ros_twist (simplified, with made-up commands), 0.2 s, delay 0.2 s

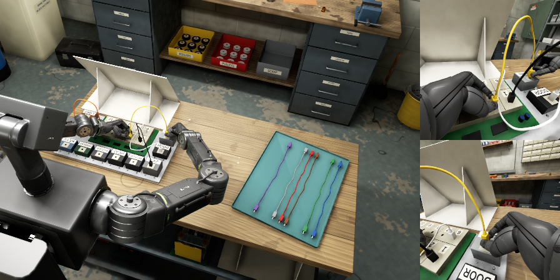R 650 -77 68, 2 71 -70, 100 -1 2, 0, tips 19 32 103, 14 46 104, 5 38 52, -8 37 47, -19 35 43. L 600 78 52, 1 -73 -68, -100 0 -2, 0, tips 13 -31 104, 14 -49 105, 5 -38 53, -8 -36 47, -18 -35 43. Base. Camera -330 -505 1214, 65 16 -74, 29 -96 5

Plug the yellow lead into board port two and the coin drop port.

right_twist: {linear: {x: -0.005, y: 0.000, z: 0.014}, angular: {x: 0.00, y: 0.00, z: 0.00}}
right_gripper: {position: 0.000}
right_thumb: {thumb_x: -0.003, thumb_y: -0.005, thumb_z: 0.002}
right_index: {index_x: -0.003, index_y: 0.006, index_z: 0.005}
right_middle: {middle_x: 0.000, middle_y: 0.000, middle_z: 0.000}
right_ring: {ring_x: 0.000, ring_y: 0.000, ring_z: 0.000}
right_little: {little_x: 0.000, little_y: 0.000, little_z: 0.000}
left_twist: {linear: {x: 0.000, y: 0.000, z: 0.000}, angular: {x: 0.00, y: 0.00, z: 0.00}}
left_gripper: {position: 0.000}
left_thumb: {thumb_x: 0.000, thumb_y: 0.000, thumb_z: 0.000}
left_index: {index_x: 0.000, index_y: 0.000, index_z: 0.000}
left_middle: {middle_x: 0.000, middle_y: 0.000, middle_z: 0.000}
left_ring: {ring_x: 0.000, ring_y: 0.000, ring_z: 0.000}
left_little: {little_x: 0.000, little_y: 0.000, little_z: 0.000}
cmd_vel: {linear: {x: 0.000, y: 0.000}, angular: {z: 0.00}}
